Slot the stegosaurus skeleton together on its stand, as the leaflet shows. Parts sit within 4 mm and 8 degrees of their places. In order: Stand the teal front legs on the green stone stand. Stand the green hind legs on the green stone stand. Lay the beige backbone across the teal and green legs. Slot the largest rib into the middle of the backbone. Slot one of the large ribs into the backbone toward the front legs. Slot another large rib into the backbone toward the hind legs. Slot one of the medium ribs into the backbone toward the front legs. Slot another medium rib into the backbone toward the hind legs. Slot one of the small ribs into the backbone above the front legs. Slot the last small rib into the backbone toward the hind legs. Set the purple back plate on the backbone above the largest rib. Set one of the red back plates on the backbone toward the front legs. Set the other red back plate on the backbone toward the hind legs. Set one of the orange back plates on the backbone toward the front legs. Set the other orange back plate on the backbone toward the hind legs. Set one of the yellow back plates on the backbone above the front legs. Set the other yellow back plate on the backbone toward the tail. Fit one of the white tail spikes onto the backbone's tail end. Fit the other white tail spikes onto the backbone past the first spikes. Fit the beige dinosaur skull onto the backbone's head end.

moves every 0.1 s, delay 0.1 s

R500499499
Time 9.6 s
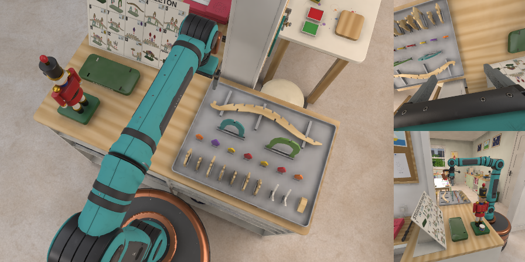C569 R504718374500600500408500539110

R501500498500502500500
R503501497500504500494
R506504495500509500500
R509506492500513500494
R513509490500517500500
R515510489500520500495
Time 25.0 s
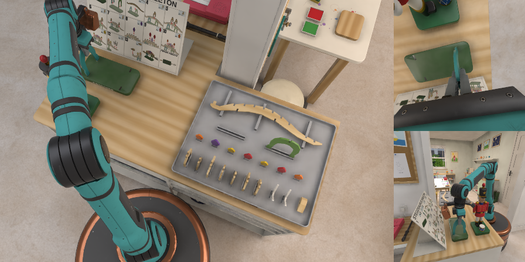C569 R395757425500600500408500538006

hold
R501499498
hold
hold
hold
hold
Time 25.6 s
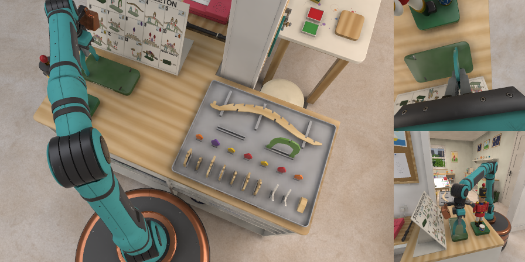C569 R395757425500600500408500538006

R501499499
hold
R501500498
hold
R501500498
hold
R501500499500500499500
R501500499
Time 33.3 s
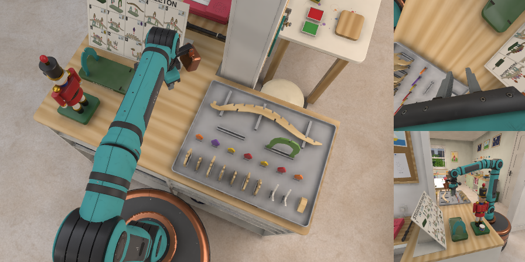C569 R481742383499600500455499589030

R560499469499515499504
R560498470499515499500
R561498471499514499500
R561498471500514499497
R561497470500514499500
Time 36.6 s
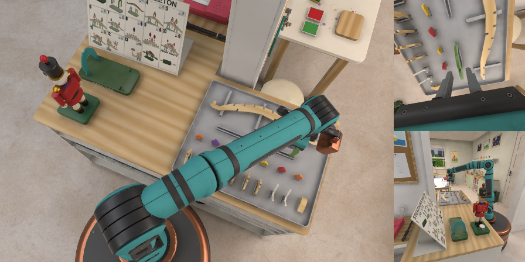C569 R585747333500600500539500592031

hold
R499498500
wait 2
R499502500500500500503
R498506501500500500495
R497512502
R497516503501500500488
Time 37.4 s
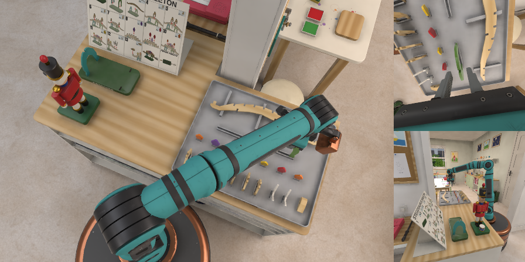C569 R584748333500600500539500592034

R497518502
R498518501
R499515500
R499512500
hold
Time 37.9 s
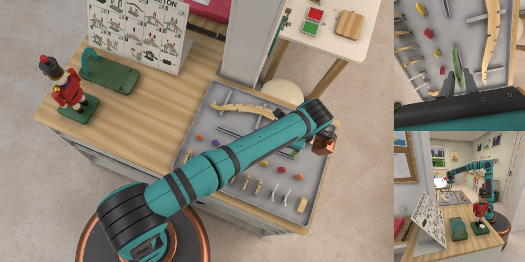C569 R584755334500600500539500592022

R499503500500500500503
hold
R499499500500500499475
R499499499
hold
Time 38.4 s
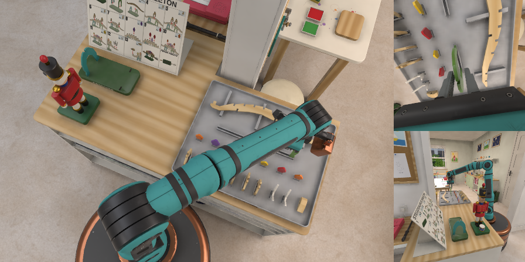C569 R584757334500600500539500592024

R499499499500500500500
hold
hold
R499498500
R499491500
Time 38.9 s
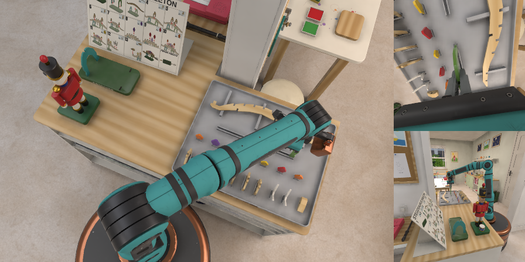C569 R584757334500600500539500592006

R499483500
R498470500
R496462501
R486461506500496500500
R474467513500492500500
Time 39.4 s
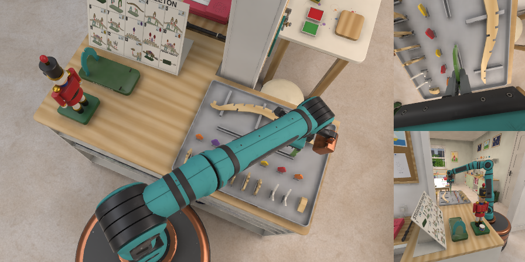C569 R584750334500600500539500592006

R460478520500487500500
R450488526500483500500
R444495527500481500500
R441498528500480500500
R441499528501480500500
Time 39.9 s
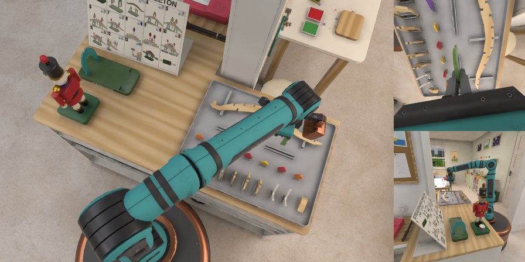C569 R570742341500600500523500597006

R441498529501480501500
R440498530501481501500
R439499530500480501500
R439499530500480500500
R440499530500480500500
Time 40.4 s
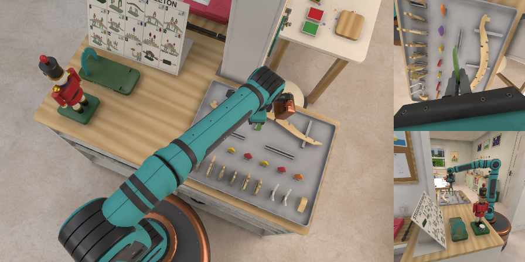C569 R547742353500600500497500600006

R441497530501480500500
R440497529501481501500
R440498528501480501500
R439499528500480501500
R440500529500480501500
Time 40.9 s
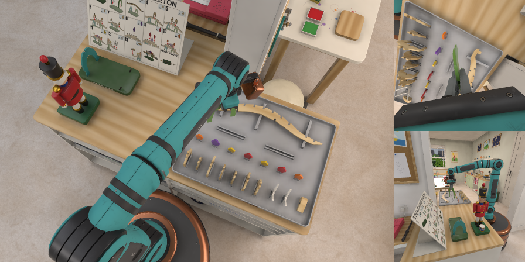C569 R524742364501600500471500596006

R440500529500481501500
R441500530501480501500
R441498530501480501500
R441498530501480501500
R441497529500480501500
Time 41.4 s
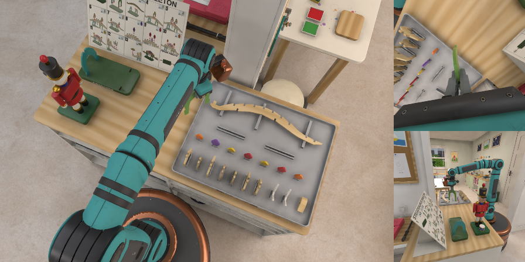C569 R502742375500600500447500585006

R440498529500480501500
R440499529500481501500
R440499530501481501500
R441499530501481501500
R441498530501480501500
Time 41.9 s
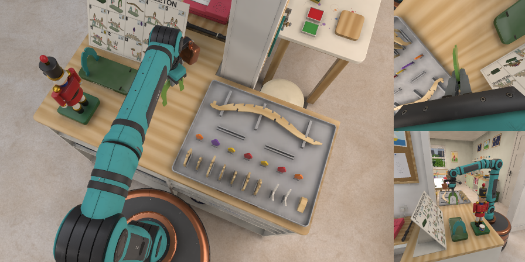C569 R479742386500600500427500568006

R441498528500480501500
R440498528500480500500
R440498528500482500500
R440499529500486501500
R442501529500490501500
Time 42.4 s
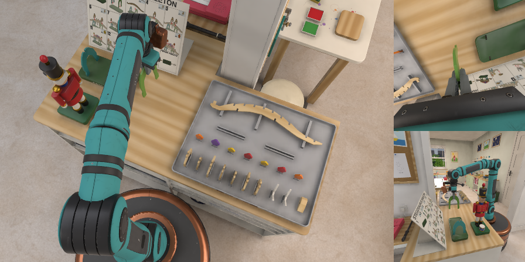C569 R456741397501600500411501546006

R443503529
R446505527
R456510521
R469516515
R483519508
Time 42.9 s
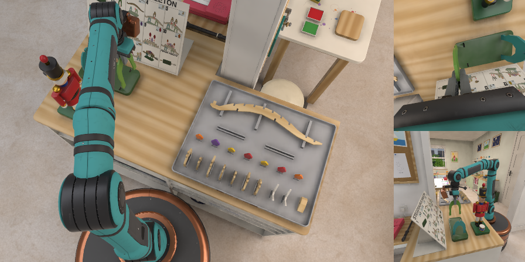C569 R435743408500600500408501538006

R493519504
R498513501
hold
R500502499
hold
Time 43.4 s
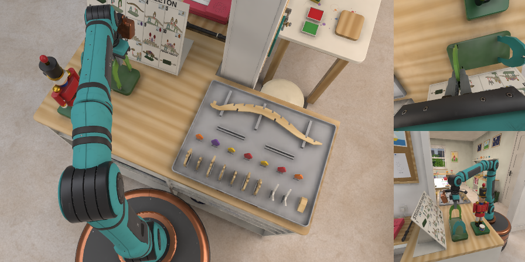C569 R431749410500600500408500538006

hold
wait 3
R501498498
R502498498
hold
hold
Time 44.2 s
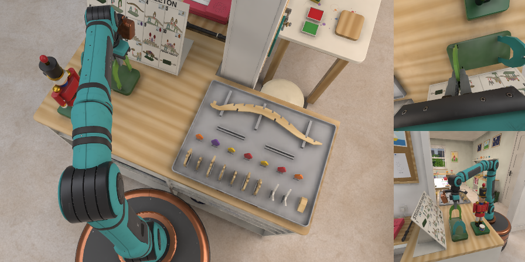C569 R431750410500600500408500538006

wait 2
R501500499
R500501500500499500500
R500502500
R500503500
hold
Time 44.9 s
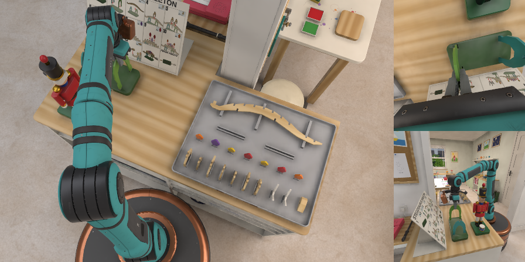C569 R431750411500600500407500538006

R501502499
R501502499
hold
R500501499
R500501499
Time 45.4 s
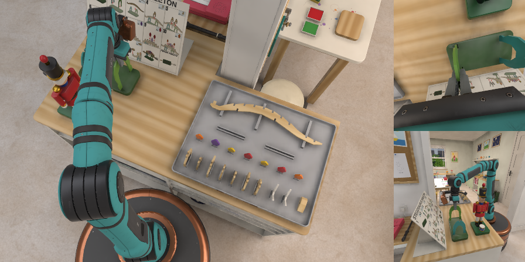C569 R431752411500600500407500538006

R500502499
R500502500
R501502500
R501503500
R501499499
hold
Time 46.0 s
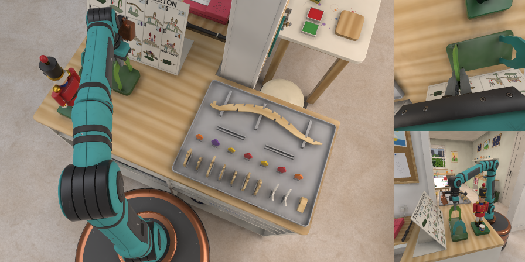C569 R431752411500600500407500538006

hold
hold
R500499499
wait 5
R500500498
hold
R499499499
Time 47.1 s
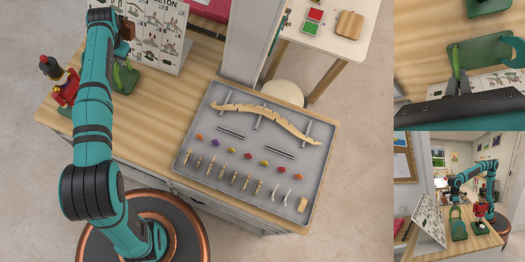C569 R431752411500600500407500538006

R499499499
hold
R499500499
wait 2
R500499499
R499499499
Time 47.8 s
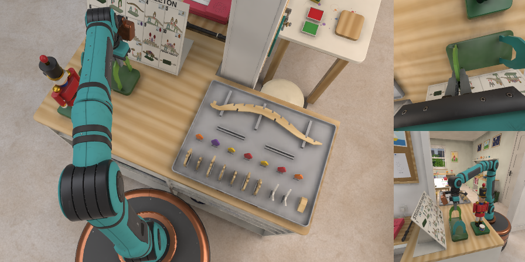C569 R430752411500600500407501538006

hold
hold
R500500499
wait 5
R500499499
R500500499
R500501499
R500502499
R500503499
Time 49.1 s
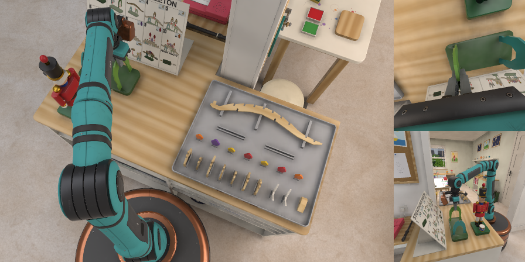C569 R430753411500600500407500538006

R501503499
R501503499501500501500
R501503499
R500503499
R500503499
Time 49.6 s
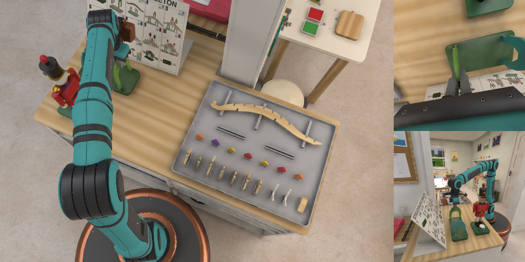C569 R430754411500600500407500538006

R500504499
R500504499
R500504499
R500503499
R500504499
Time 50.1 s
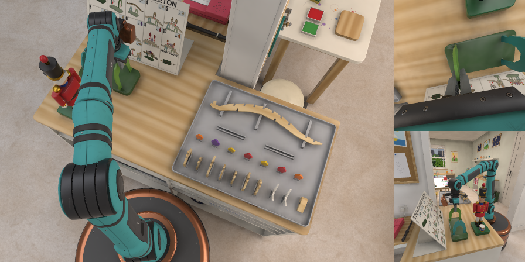C569 R430756411500600500407500538006

R500506499
R500507499
hold
R500499499
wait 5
R500499499500500500516
hold
hold
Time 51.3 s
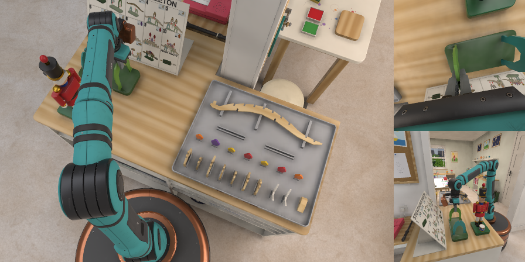C569 R430756411500600500407500538007

R501498499
hold
hold
hold
R500491498500500500505
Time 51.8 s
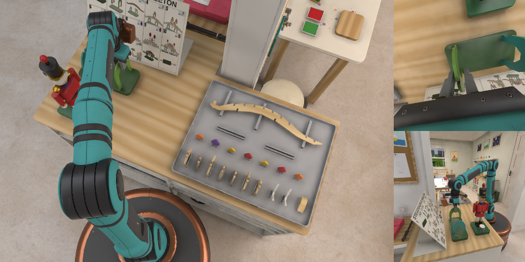C569 R430756411500600500407500538022

R500482498500500500506
R500469498
R501460498500501500503
R511460495500504500500
R523466491500508500500
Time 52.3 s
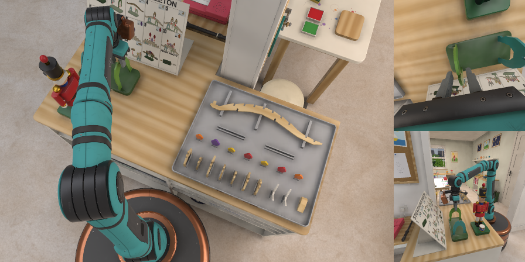C569 R430749411500600500407500538031

R539478486500513500500
R551488482500517500504
R559496478500519500500
R562500476500521500500
R563502476500521500500
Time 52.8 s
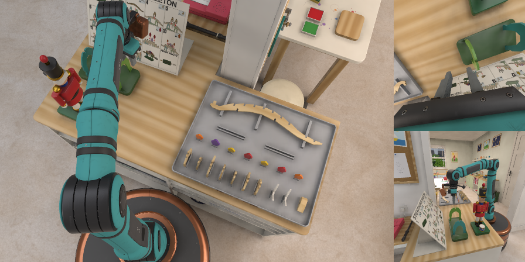C569 R444741406500600500415500553035

R563502475500522500503
R563502475500522499500
R563502474500522499500
R562502474500521499500
R561501474500521499504
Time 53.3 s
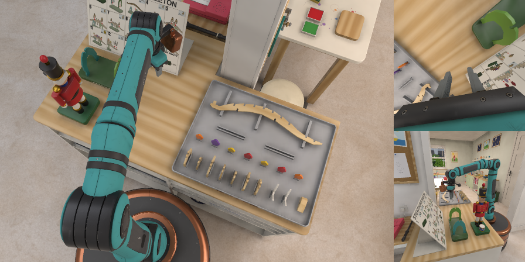C569 R468742397499600500434499575038

R561501475500522499500
R562501475500522499500
R562501475500522499500
R563502474500522499503
R563502474500521499500
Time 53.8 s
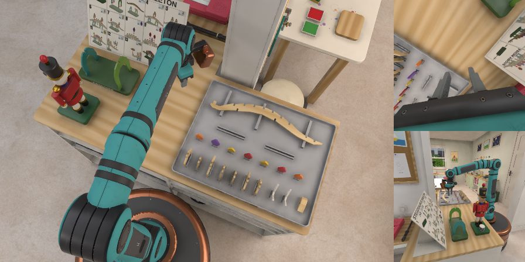C569 R492743388499600500458499591042

R564502475500521499500
R564502476499521499500
R564502477499522499503
R563502477499522499500
R563502476500522499500
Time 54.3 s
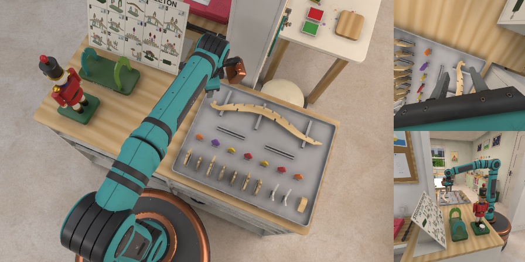C569 R516744379499600500485500599048

R563502476500522499500
R562503476500522499504
R561504476500522499500
R560505476500521500500
R560508477500520501500
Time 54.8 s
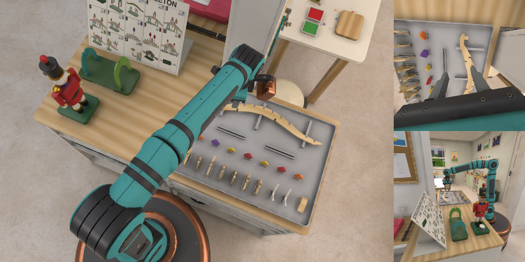C569 R540745371499600501515499599052

R561512480501519502500
R561517483502517504500
R560521485503516505500
R559523486503516506500
R558523486504515506500
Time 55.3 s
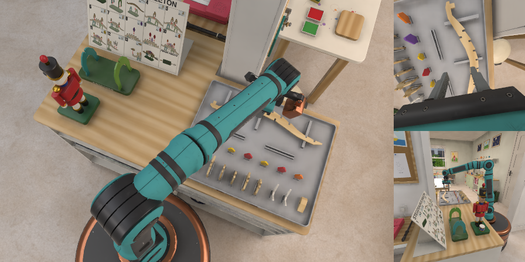C569 R563750364495600503539499592052

R558522486504515507500
R558521488504515507500
R555522488504515506500
R550522489503514506500
R536525492503511504500
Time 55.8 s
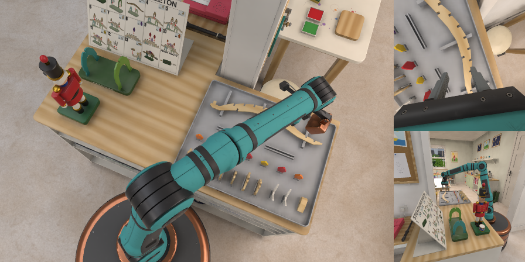C569 R586759359487599510557499582052

R522527496
R509527500
R501523501
R499515502
hold
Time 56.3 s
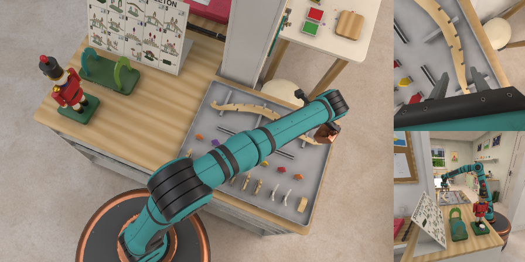C569 R596770358484598514564500577052

hold
hold
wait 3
R498499500
R497499500
hold
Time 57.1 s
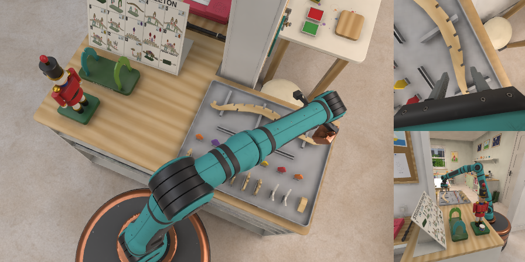C569 R595772358485598514564500577052

hold
hold
hold
R499501500500500500503
R499504501500500500496
R498509502
